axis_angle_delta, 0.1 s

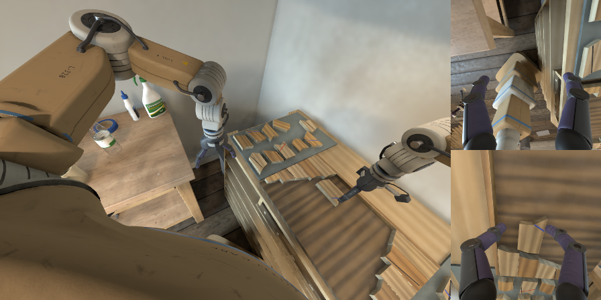R 484 -280 70, 1 0 -100, -82 57 -1, 68, tips 0 -43 146, 0 42 146. L 372 212 129, 0 0 -100, 71 -71 0, 126, tips 0 75 146, 0 -74 147. Base. Camera 87 33 604, 57 27 -78, 43 -90 0

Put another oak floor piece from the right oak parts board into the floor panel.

right position: -1.9 -5.0 0.5; rotation: 0.00 0.01 1.00 4.5; gripper: 6.8; thumb: 0.0 0.0 -0.1; index: 0.0 0.1 0.1
left position: 0.0 0.0 0.0; rotation: 1.00 -0.03 0.04 0.1; index: 0.0 0.0 0.0
base: 0.0 0.0 0.0
